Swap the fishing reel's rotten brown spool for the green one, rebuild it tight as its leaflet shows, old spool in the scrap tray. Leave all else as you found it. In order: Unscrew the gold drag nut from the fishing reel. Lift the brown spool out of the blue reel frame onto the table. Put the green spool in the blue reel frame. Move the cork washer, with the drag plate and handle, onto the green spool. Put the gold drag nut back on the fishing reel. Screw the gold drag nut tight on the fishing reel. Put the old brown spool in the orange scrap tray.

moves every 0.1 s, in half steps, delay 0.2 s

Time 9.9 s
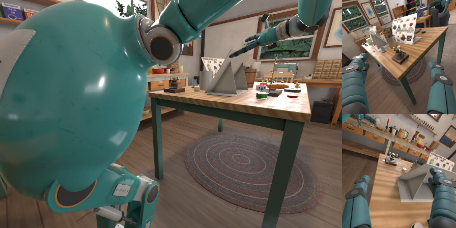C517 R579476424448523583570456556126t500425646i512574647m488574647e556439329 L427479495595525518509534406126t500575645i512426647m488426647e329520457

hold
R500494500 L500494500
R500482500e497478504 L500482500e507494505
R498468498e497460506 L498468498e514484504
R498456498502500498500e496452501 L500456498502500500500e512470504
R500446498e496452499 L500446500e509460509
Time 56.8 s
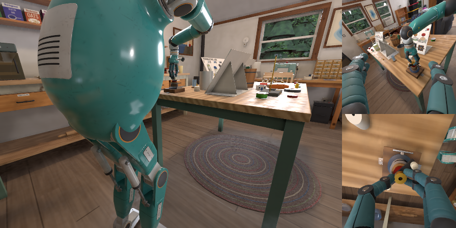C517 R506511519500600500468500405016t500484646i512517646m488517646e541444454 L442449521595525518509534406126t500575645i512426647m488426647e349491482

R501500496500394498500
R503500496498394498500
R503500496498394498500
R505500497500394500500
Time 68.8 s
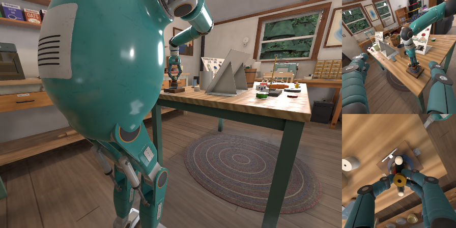C517 R507513519500600500405500470012t500485645i512513646m488514645e542445453 L442449521595525518509534406126t500575645i512426647m488426647e349491482

R496500497498388500500
R496500497498390498500
R499500496500390498500
R499498496500390500500
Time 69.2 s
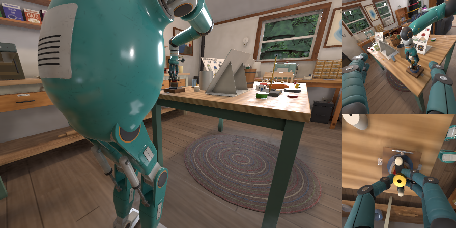C517 R506513519500600500457500410011t500484645i512513646m488513645e541446454 L442449521595525518509534406126t500575645i512426647m488426647e349491482

R501500496498390500500
R501500496498390498500
R503500496500390498500
R503500496500392498500
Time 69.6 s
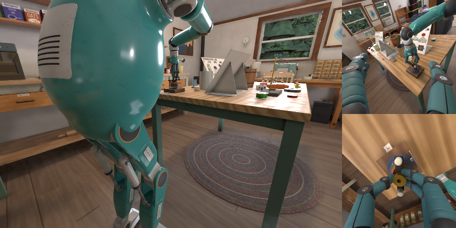C517 R506512519500600500538500407011t500484645i512512646m488513645e541446454 L442449521595525518509534406126t500575645i512426647m488426647e349491482

R505500497498390498500
R505500497498390500500
R507500497500390500500
R506500499500392498500
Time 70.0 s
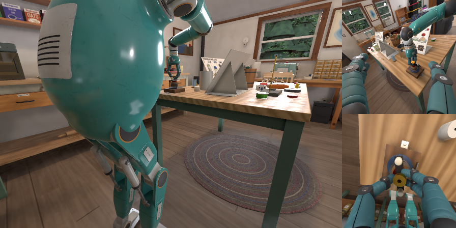C517 R505512519500600500594500466011t500484645i512512646m488513645e541446454 L442449521595525518509534406126t500575645i512426647m488426647e349491482

R502498500500392498500t500507497i500493498m500495499
R504498501498392498500t500507497
R506500499498390500500t500507497m500497499
R506500501500390500500t500508497m500497499
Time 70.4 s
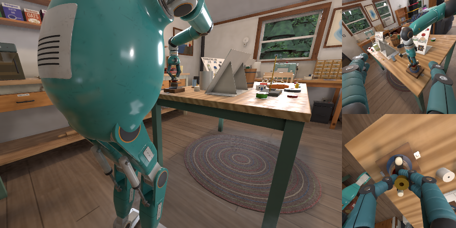C517 R505512519500600500589500546000t500491643i512506644m488508644e541446454 L442449521595525518509534406126t500575645i512426647m488426647e349491482

R506498501500392498500i500498500
R506498503500392498500
R506500503500392498500
R505500505500412500500t500504499m500499500
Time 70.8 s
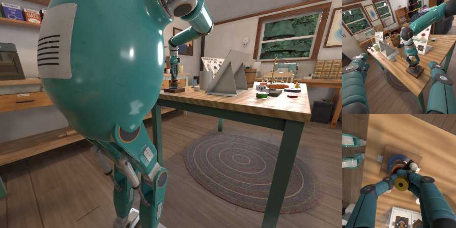C517 R505512518500600500526500597000t500492643i512504643m488505643e541446453 L442449521595525518509534406126t500575645i512426647m488426647e349491482

R503500505500456500500t500501500i500501500m500501500
R501500504500492500500t500499500i500502500m500502500
R499500504500508500500t500498499i500504500m500504500
R499500504500530500500t500497499i500505500m500505500
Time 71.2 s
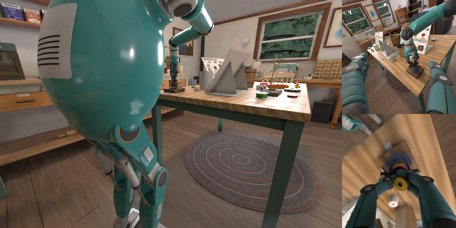C517 R506512518500600500467500594000t500491644i512503644m488505643e542446453 L442449521595525518509534406126t500575645i512426647m488426647e349491482

R500500502500568500500t500493500i500511501m500509501
R500500500500598500500t500487501i500515502m500513502
R500498500502606500500t500485502i500516503m500512503
R500500500502606500500t500491501i500513502m500509502
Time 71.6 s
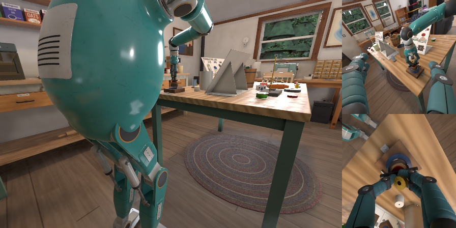C517 R506512519500600500493500600005t500487643i512508644m488510643e541446454 L442449521595525518509534406126t500575645i512426647m488426647e349491482

R500502498500608500500t500492502i500510502m500508502
R500504498500608502500t500492502i500510502m500508502
R500504498500606502500t500491503i500510502m500509502
R500504498500606500500t500490503i500510502m500509502
